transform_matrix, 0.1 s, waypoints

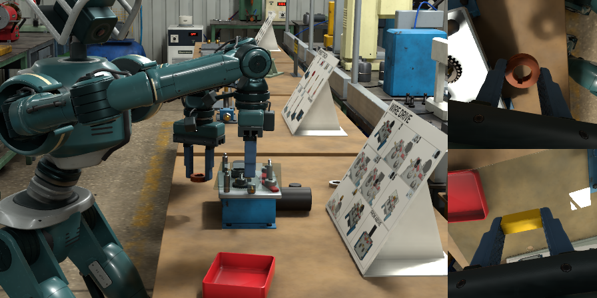R 558 -187 180, 0 0 -100, -36 93 0, 43. L 359 -12 100, 0 0 -100, -100 0 0, 38. Base. Camera 1095 -1500 554, -40 89 -23, 91 41 1
right matrix: -0.935 -0.355 -0.003 0.558 -0.355 0.935 -0.001 -0.187 0.003 0.000 -1.000 0.180; gripper: 0.043
left matrix: -0.005 -1.000 0.003 0.359 -1.000 0.005 -0.004 -0.012 0.003 -0.003 -1.000 0.100; gripper: 0.038
base: 0.000 0.000 0.000

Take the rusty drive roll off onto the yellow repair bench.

right matrix: -0.935 -0.355 -0.002 0.558 -0.355 0.935 -0.001 -0.187 0.002 0.000 -1.000 0.181; gripper: 0.033
left matrix: -0.634 -0.773 -0.002 0.337 -0.773 0.634 0.002 -0.012 0.000 0.003 -1.000 0.061; gripper: 0.000
base: 0.000 0.000 -0.001
